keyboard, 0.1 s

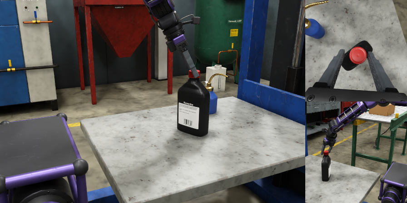R 140 209 978, 45 89 3, 6 0 -100, 53. Camera 432, 0 31 95, 100 1 0

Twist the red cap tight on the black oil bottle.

> f1 q9
